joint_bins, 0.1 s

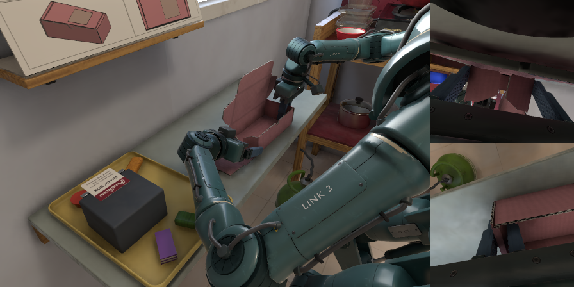R joints 60 35 -72 110 -120 95 -114, 433 -115 21, 13 1 -99, -5 100 0, 15. L joints 31 45 -47 96 111 -55 108, 442 89 19, 4 -90 -44, 100 4 0, 99. Torso joints 326. Base. Camera 68 621 475, 54 -61 -58, -76 -65 -2

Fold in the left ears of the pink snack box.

127 128 127 130 121 126 129 39 128 128 128 128 128 128 128 208 128 128 128 128
